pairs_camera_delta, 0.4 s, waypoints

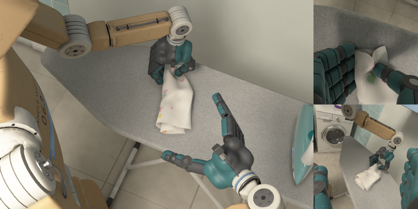R 106 74 1168, -50 -54 68, 76 -65 4, 156, tips 0 -96 181, 43 93 184, 14 93 184, -14 93 184, -43 93 184. L 49 -120 1627, -7 50 86, 99 11 2, 35, tips 0 28 177, 43 -33 182, 14 -33 182, -14 -33 182, -43 -33 182. Camera 2240, 5 -51 -86

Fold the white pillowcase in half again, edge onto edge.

R: position x=-1 y=+0 z=+0 thumb thumb_x=+0 thumb_y=+0 thumb_z=+0 index index_x=+0 index_y=+0 index_z=+0 middle middle_x=+0 middle_y=+0 middle_z=+0 ring ring_x=+0 ring_y=+0 ring_z=+0 little little_x=+0 little_y=+0 little_z=+0 | L: position x=-2 y=+1 z=+1 rotation rx=+0.0 ry=-0.6 rz=+0.3 grip=-5 thumb thumb_x=+0 thumb_y=-1 thumb_z=+2 index index_x=+0 index_y=+4 index_z=+1 middle middle_x=+0 middle_y=+4 middle_z=+1 ring ring_x=+0 ring_y=+4 ring_z=+1 little little_x=+0 little_y=+4 little_z=+1
